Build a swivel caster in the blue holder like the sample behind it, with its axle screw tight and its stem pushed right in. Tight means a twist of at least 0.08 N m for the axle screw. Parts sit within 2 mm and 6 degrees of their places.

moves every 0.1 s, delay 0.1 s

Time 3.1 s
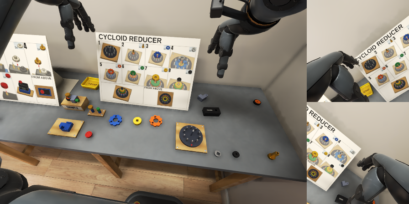C551 R546558336500600501514499599096t517487622i529606624m506607625r482607621e617542272 L442551359500600499486499401096t517513622i529394623m506393625r482393621e390564290

hold
R500498500 L500498500
R500494500e500494500 L500494500e500494500
R500487500e500487500 L500487500e500487500
R500481500e500481500 L500481499e500481500
R500476499e499479501 L500476499e500478501
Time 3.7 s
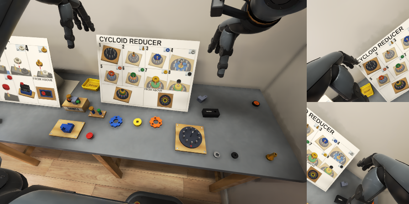C551 R546558336500600501514499599096t517487622i529606624m506607625r482607621e617543272 L442551359500600499486499401096t517513622i529394623m506393625r482393621e390565290

R500477499e499479501 L500476500e501478502
R500478500e500479501 L500478500e501479501
R500477500e500478500 L500478500e500478500
R500479500e500479500 L500480500e500479500
R500480500e500480500 L500480500e500480500
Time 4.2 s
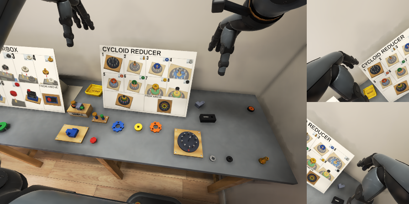C551 R546556336499600501514499599096t517487622i529606624m506607625r482607621e617542273 L442549359499600499486499401096t517513622i529394623m506393625r482393621e390564291

R500482500e500481500 L500481500e500481500
R500481500e500481500 L500480500e500481500
R500481500e500481500 L500481500e500481500
R500480499e500481500 L500480499e500481500
R500481499e500481500 L500481499e500481500
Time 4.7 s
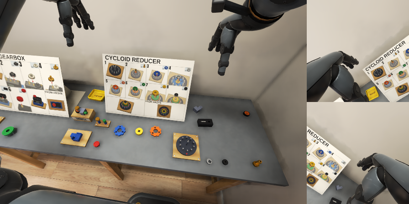C551 R546556336500600501514500599096t517487622i529606624m506607625r482607621e617542273 L442549360500600499486499401096t517513622i529394623m506393625r482393621e390564291

R500481500e500480500 L500481500e500481499
R500480500e500479500 L500480500e500479499
R500478500e500477500 L500478500e500477500
R500480500e500479499 L500480500e500478499
R500484500e501481499 L500484500e499482498
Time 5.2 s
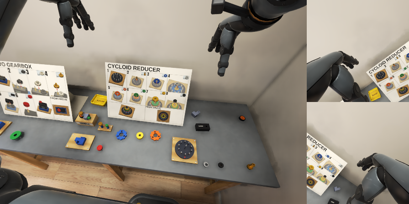C551 R546557336500600501514499599096t517487622i529606624m506607625r482607621e617543273 L442550359500600499486499401096t517513622i529394623m506393625r482393621e390565291

R500490500e501487499 L500490500e499488498
hold
hold
hold
Rm500498500
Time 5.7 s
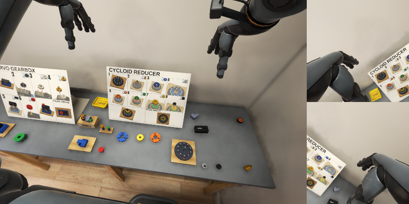C551 R546558336500600501514500599096t517487622i529606624m506607625r482607621e617542272 L442552360500600499486499401096t517513622i529394623m506393625r482393621e390564290

Rm500481498r501487501 L500499499
R500499499m500453484r503461495
Ri500499500m500443461r505440469
Rm500459455r504449452
Rm500483467r501474453
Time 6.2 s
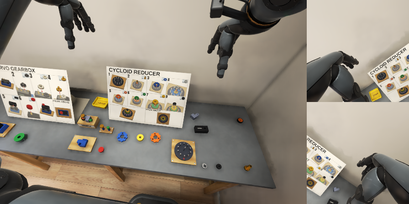C551 R546558336500600501514499599079t517487622i529606624m506561608r486566614e617542272 L442551359500600499486499401096t517513622i529394623m506393625r482393621e390564290

hold
Rr500500491
Rr500500497
R499501499
R496503498499500503500
R491507496497500507500
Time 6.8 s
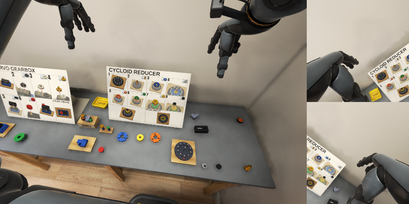C551 R546558336499600501514499599071t517487622i529605624m506544575r487540567e617542272 L442551359500600499486499401096t517513622i529394623m506393625r482393621e390564290

R486511493495500511500e502507498
R481515490493501515500e502507497
R476517486491502519500e504510495
R471518482487504523500e505515495
R468515479484506527500e504515494
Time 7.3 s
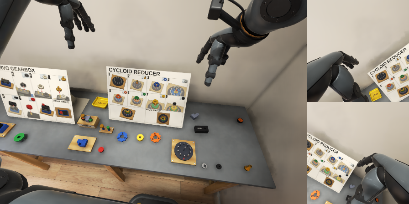C551 R538563332481598492514511598071t517487622i529605624m506544575r487540567e618546271 L442551359500600499486499401096t517513622i529394623m506393625r482393621e390564290

R464512476480508532500e505520492
R463507473475511535500e505520490
R463499474470515537500e505521489
R465489477465518540500e505524487
R467479482461520543500e505528485
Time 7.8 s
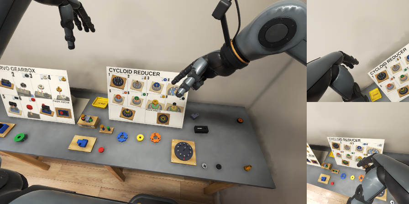C551 R516569317425558467510558581071t517487622i529605624m506544575r487540567e621556267 L442552359500600499486499401096t517513622i529394623m506393625r482393621e389564290

R472468493458521546500e503528485
R479460506457522547500e500530487
R489457519458521546500e497533490
R501460529458521545500e494534491
R514468539456522544500e493535489
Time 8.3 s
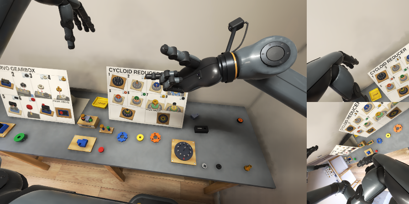C551 R502547317407465494464591523071t517487622i529605624m506544575r487540567e621570261 L442551359500600499486499401096t517513622i529394623m506393625r482393621e389564290

R525482547454522543500e491535488
R534500551451522542500
R541520552448522540500
R543540547447522538500
R542559539446521537500e487532479
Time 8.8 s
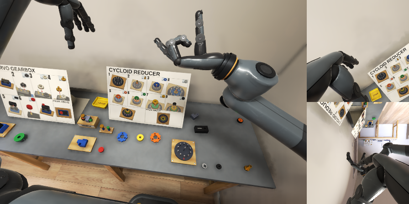C551 R518541345463441572410541487071t517487622i529605624m506544575r487540567e617587255 L442551359500600499486499401096t517513622i529394623m506393625r482393621e390564290

R538574528445521535500e485532478
R532581513446520532500e484529478
R528581500449520530500e484526479
R525574490454520527500e483524480
R524563484458520523500e482522483
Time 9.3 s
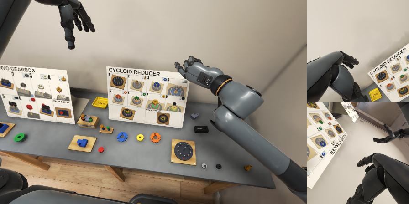C551 R539582358510526596404477517071t517487622i529605624m506544575r487540567e610602243 L442551359500600499486499401096t517513622i529394623m506393625r482393621e390564290

R523550480463519521500e481519485
R523542477466520519500e481517486
R521535475469519516500e482515488
R518529474472517514500e483514489
R516525473475516513500e485512490
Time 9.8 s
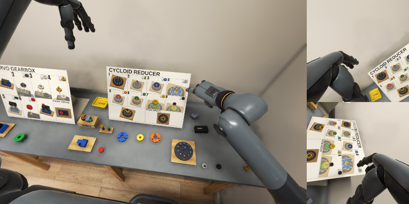C551 R551611345515584552430472566071t517487622i529605624m506544575r487540567e600612234 L442551359500600499486499401096t517513622i529394623m506393625r482393621e390564290

R513522474478514511500e486510491
R510518475480512509500e487508492
R508514477483510508500e489506494
R506511481486508506500e492505495
R504509485489506504500e493504496
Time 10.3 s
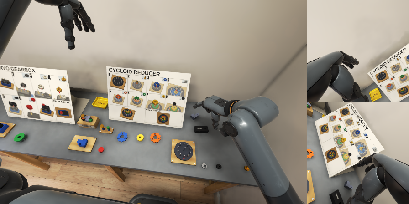C551 R556622332505599516451489587071t517487622i529605624m506544575r487540567e593617229 L442551359500600499486499401096t517513622i529394623m506393625r482393621e390564290

R503505489492504503500e495503498
R502503493495502502500
hold
hold
hold
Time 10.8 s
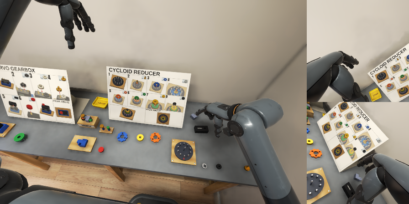C551 R558626325499600500459499591071t517487622i529605624m506544575r487540567e591619227 L442551359500600499486499401096t517513622i529394623m506393625r482393621e390564290

R501506509t500504501i499491501
R503512520t500510502i499485502
R504521534t500511501i499484497
R505528544t500511500i499487491
R506532548t500510496i499488486
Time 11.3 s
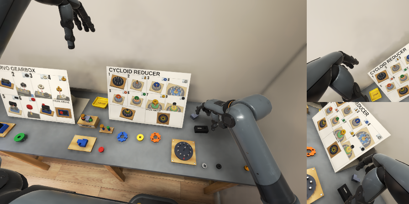C551 R559632335499600500459500591052t517497624i527588623m506544575r487540567e591618233 L442551359499600499486499401096t517513622i529394623m506393625r482393621e390564291

R506533546t500512489i500491488
R504535538t500513485i500497493
R502534528t500510492i500499499m500500499
R501527517t500509501i499491497m500500497r500500498
R501518509t500501497i500499499m500500499r500500501
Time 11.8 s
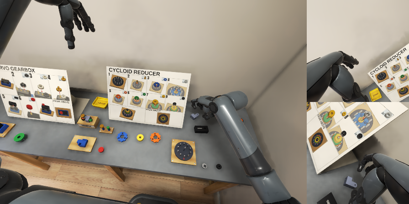C551 R561650355499600499459500591029t517515611i527578610m506544575r487540567e588618247 L442551359499600499486499401096t517513622i529394623m506393625r482393621e390564290

R500509504t501505496i500495498r500500499
Rt500498495i500505501m500500502r500500501
Ri500503501m500500501
hold
R500501500
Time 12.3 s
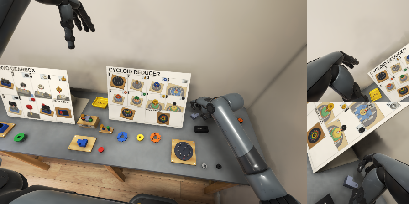C551 R562654357499600500459500591026t518517608i527576609m506543575r487540566e587618249 L442551359500600499486499401096t517513622i529394623m506393625r482393621e390564290

R497507503
R494513505
R493519506500501500500
R494522506
R497521503
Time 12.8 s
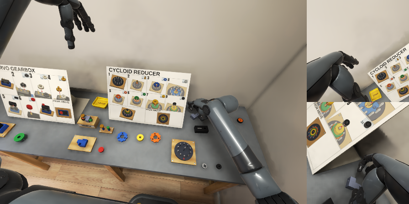C551 R559660359499600500460500592027t517516608i527577609m506543575r487540567e585618250 L442551359500600499486499401096t517513622i529394623m506393625r482393621e390564290

R500518501
R502514500
R501510500
hold
hold
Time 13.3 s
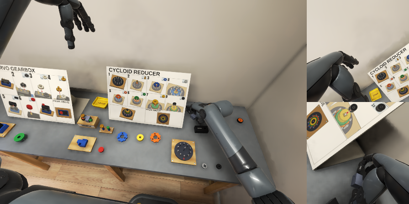C551 R559668360499600500460500592027t517516608i527577609m506543575r487540567e583619250 L442551359500600499486499401096t517513622i529394623m506393625r482393621e390564290

R500500500
hold
Rt500503500i500497500
Rt500508500i499492500
R500500501500499500500t500512500i499488500
Rt500502499i500498499
Rt501507498i500493497m500500498r500500498
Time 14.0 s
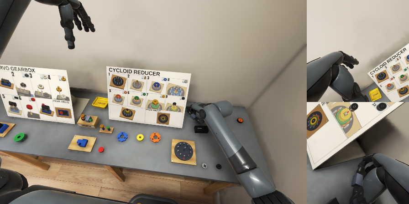C551 R559668360499600500459499591017t517523608i526569609m506543575r487540567e583619251 L442551359500600499486499401096t517513622i529394623m506393625r482393621e390564290

R500500500t500497500i500496499m500501500r500501500
R500499500t501506498i499488496m500500498r500500498
R500496500t501513495i498484492m500500497r500500497
R500491500t502518493i499483491
R500480500t502519493i498482490m500500497r500500497
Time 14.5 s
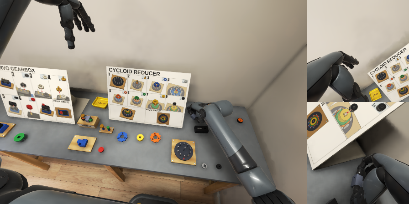C551 R559667360499600500459499591013t517524607i526564608m506544573r487540564e583619251 L442551359500600499486499401096t517513622i529394623m506393625r482393621e390564290

R500470500t502519492i498480490m500500497r500500497
R500471500t502516494i498481491m500500497
R499478500t503514494i499483491m500500497r500500497
R499488500t503511495i499486492m500500497
Rt502508497i499488494m500500497r500501497
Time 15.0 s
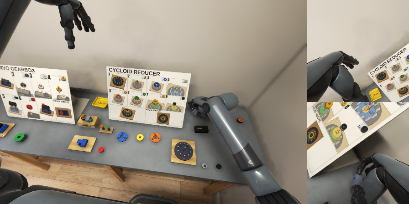C551 R559655360499600500459499591011t516526608i525564610m506544568r487540560e585617252 L442551359500600499486499401096t517513622i529394623m506393625r482393621e390564290

Rt501506497i499490495m500500497
Rt501504498i499492496m500501498
R500499499t501502498i499493496m500501498r500501499
R500492496i499494497
R498485491t501501499r500501500e499502494
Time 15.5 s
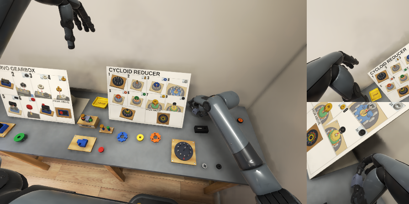C551 R559654360499600500459499591012t517526608i526564610m506545564r487542557e585617252 L442551359500600499486499401096t517513622i529394623m506393625r482393621e390564290

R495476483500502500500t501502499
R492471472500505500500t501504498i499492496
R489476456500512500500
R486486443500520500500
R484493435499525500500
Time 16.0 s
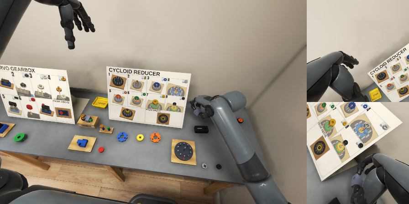C551 R556643348499600501467499594012t517526608i526564609m506545563r486542557e585620242 L442551359500600499486499401096t517513622i529394623m506393625r482393621e390564290

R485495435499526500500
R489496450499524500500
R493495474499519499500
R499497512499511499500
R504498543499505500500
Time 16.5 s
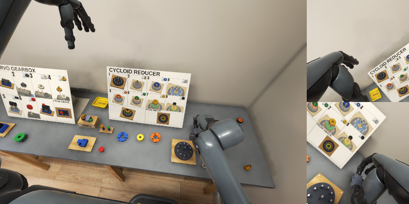C550 R550639321499600501509499600012t517526608i526564609m506545563r486542557e573624217 L442551360500600499486499401096t517513622i529394623m506393625r482393621e390564291

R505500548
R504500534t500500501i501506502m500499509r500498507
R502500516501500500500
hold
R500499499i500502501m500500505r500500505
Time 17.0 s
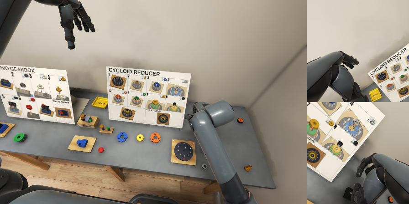C551 R551639338499600500514500599007t518529607i525562608m506544570r487541562e571625234 L442552359499600499486499401096t517513622i529394623m506393625r482393621e390564290

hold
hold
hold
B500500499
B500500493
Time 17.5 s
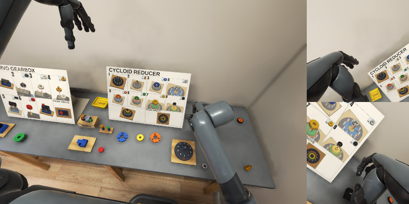C551 R551639338499600501514499599009t518529607i526564609m506544575r487541567e571625234 L442551359500600499486499401096t517513622i529394623m506393625r482393621e390564290

B500500482
B500500469
R502501500 L503500501 B500500457
B500500448
R502500500 B500500440
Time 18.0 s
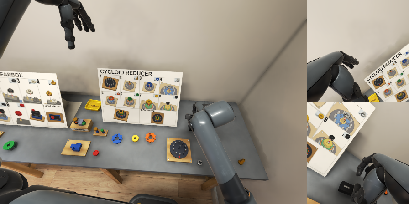C551 R552639338500600501514499599009t518529607i526564609m506544575r487541567e572625234 L443551359500600499486499401096t517513622i529394623m506393625r482393621e390564290

B500500433
B501500427
R501500499 L501500500 B501500423
B500500420
B500500419
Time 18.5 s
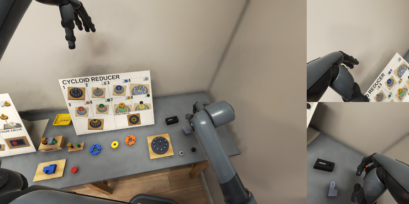C551 R552639338499600501514499599009t518529607i526564609m506544575r487541567e572625234 L443551360500600499486499401096t517513622i529394623m506393625r482393621e390564291

B500500419
B500500422
B500500427
B501500433
B500500441
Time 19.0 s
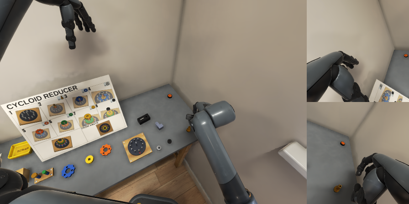C551 R552639338499600501514499599009t518529607i526564609m506544575r487541567e571625234 L443551360499600499486499401096t517513622i529394623m506393625r482393621e390564291

R499500500 B500500450
L499499499 B500500459
R499499500 B500500470
L498500500 B500500481
R499500500
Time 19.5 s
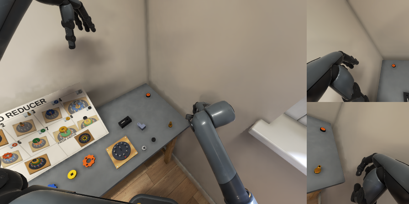C551 R552639338499600501514499599009t518529607i526564609m506544575r487541567e571625234 L443551360499600499486499401096t517513622i529394623m506393625r482393621e390564291

R498500500 L498500499
hold
hold
hold
hold
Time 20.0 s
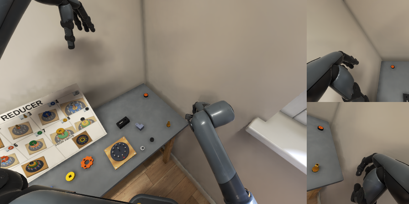C551 R552639338499600501514499599009t518529607i526564609m506544575r487541567e571625234 L442551359500600499486499401096t517513622i529394623m506393625r482393621e390564290

hold
Lm500507500r500502500
Lm500533495r502520501
Lm500555474r504551488
Li500501500m500552458r505562459
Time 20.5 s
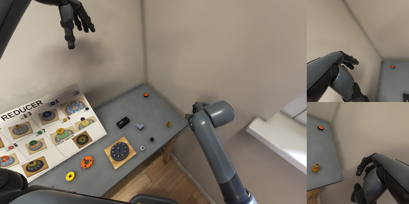C551 R551639338499600501514499599009t518529607i526564609m506544575r487541567e571625234 L442551359500600499486499401096t517513622i529394623m506404624r483399622e390564290

Lm500529461r503544450
Lm500509478
Lm500503491r500502485
Lm500501494r500501494
L501501500t500497501i499508502m500500496r500499495
